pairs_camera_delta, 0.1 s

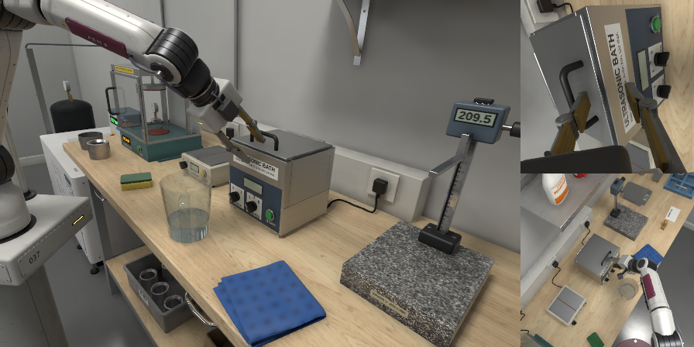R -23 -66 726, 48 51 71, -57 80 -20, 52. Camera 437, 4 -92 -39

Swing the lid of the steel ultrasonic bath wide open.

position x=+1 y=+1 z=+2 rotation rx=+0.0 ry=+0.1 rz=-0.1 grip=-4
